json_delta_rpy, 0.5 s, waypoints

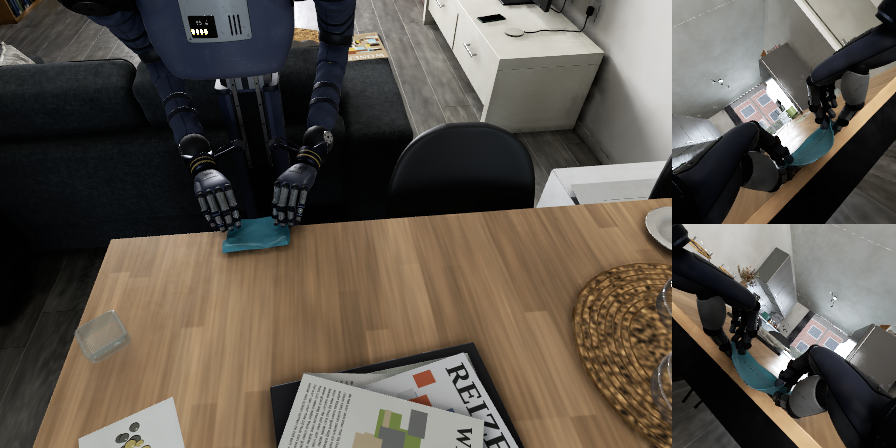R 285 -27 22, 62 26 -74, 67 30 68, 4, tips 15 36 124, 21 55 126, 4 56 125, -13 54 122, -28 57 109. L 284 78 21, 62 -26 -74, -67 30 -67, 2, tips 15 -38 125, 21 -55 126, 4 -57 125, -13 -55 122, -27 -57 109. Camera 985 172 722, -69 3 -72, 7 100 -3

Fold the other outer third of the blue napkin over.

{"right": {"position": {"x": -0.3, "y": 0.0, "z": -0.4}, "rotation": {"roll": 0.6, "pitch": 0.3, "yaw": 0.0}, "grip": 0.01, "thumb": {"thumb_x": -0.2, "thumb_y": 9.3, "thumb_z": 0.1}, "index": {"index_x": 0.0, "index_y": -7.4, "index_z": -1.3}, "middle": {"middle_x": 0.0, "middle_y": -8.2, "middle_z": 0.1}, "ring": {"ring_x": 0.0, "ring_y": -6.9, "ring_z": -1.0}, "little": {"little_x": 0.9, "little_y": -6.5, "little_z": 0.0}}, "left": {"position": {"x": -0.2, "y": 0.1, "z": -0.2}, "grip": 0.00, "thumb": {"thumb_x": -0.2, "thumb_y": -6.9, "thumb_z": -0.3}, "index": {"index_x": -0.1, "index_y": 6.4, "index_z": -1.0}, "middle": {"middle_x": 0.0, "middle_y": 8.1, "middle_z": 0.1}, "ring": {"ring_x": 0.0, "ring_y": 7.6, "ring_z": 0.1}, "little": {"little_x": -0.4, "little_y": 7.5, "little_z": 0.1}}}
